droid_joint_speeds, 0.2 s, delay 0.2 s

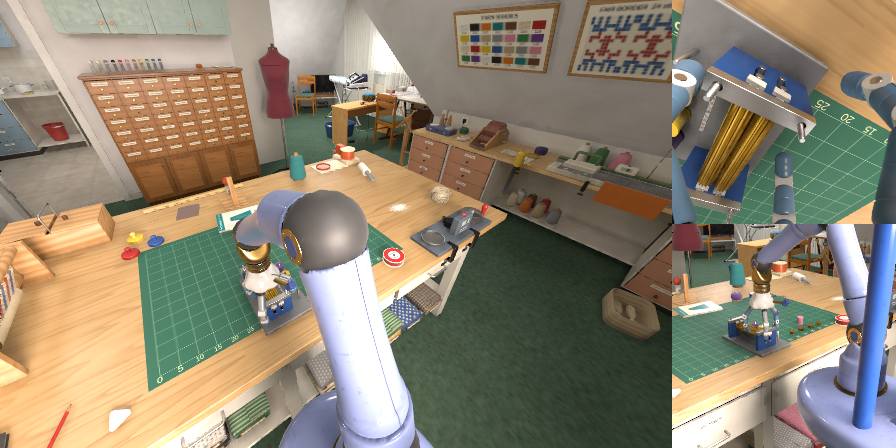R joints 2 20 10 108 -4 52 -84, 483 43 93, 0 0 -100, -6 100 0, 106, tips 0 -73 147, 49 28 146, -46 27 146. Torso joints 530. Camera 14 106 690, 68 -42 -60, -52 -85 0

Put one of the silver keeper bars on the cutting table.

[0.00, 0.00, 0.00, 0.00, 0.00, 0.00, 0.00, 0.32, 0.000, 0.000, 0.000, -0.013, -0.007, 0.000, 0.007, -0.004, 0.000, 0.000]
